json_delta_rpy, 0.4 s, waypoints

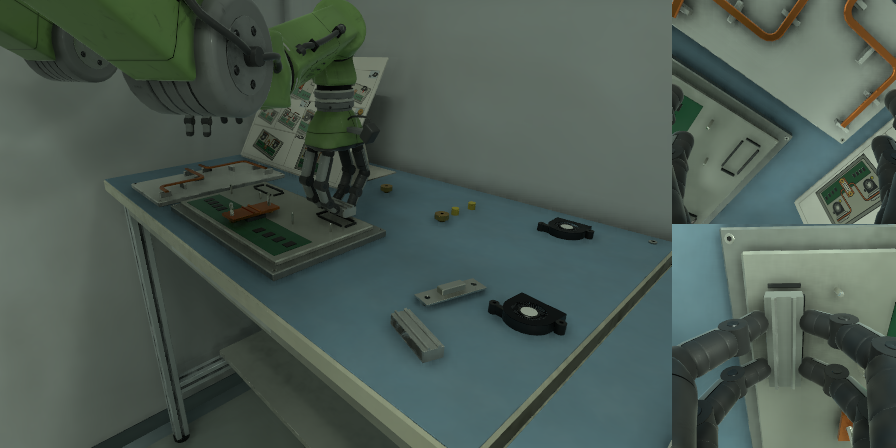R 469 15 44, 1 0 -100, -100 -1 -1, 19, tips 18 -17 146, 18 18 146, -18 17 146, -18 -17 146. L 440 372 131, 0 0 -100, 80 60 0, 126, tips 18 74 147, 18 -74 147, -18 -74 147, -18 74 147. Base. Camera 36 -497 283, 59 70 -39, 76 -65 -1

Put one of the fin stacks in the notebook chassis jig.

{"right": {"position": {"x": 0.0, "y": 1.2, "z": -9.3}, "rotation": {"roll": 0.1, "pitch": 0.5, "yaw": 0.0}, "grip": 0.03, "thumb": {"thumb_x": 0.0, "thumb_y": 13.4, "thumb_z": -5.4}, "index": {"index_x": 0.0, "index_y": -19.0, "index_z": -7.6}, "middle": {"middle_x": 0.0, "middle_y": -19.8, "middle_z": -8.3}, "ring": {"ring_x": 0.0, "ring_y": 19.3, "ring_z": -8.2}}, "left": {"position": {"x": 0.0, "y": -0.1, "z": 0.1}}, "base": {"forward": 0.1, "left": 0.0, "turn_left": 0.0}}
